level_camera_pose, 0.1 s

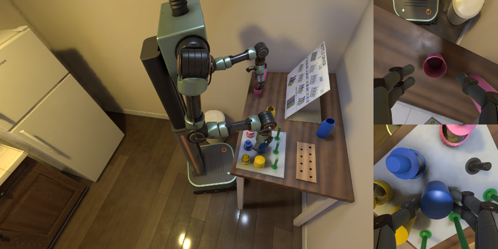R 204 932 517, 0 100 3, 80 -2 60, 43, tips 0 -30 145, 12 30 146, -12 30 146. L 289 889 984, 0 100 -1, -4 1 100, 70, tips 0 44 146, 12 -43 147, -12 -43 147. Base. Camera 994, -18 77 61, 97 23 0
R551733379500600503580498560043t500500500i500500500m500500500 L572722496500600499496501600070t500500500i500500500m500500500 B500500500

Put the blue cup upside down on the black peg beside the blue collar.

R551733379500600503580498560048t500497500i500503500m500503500 Lm500499500
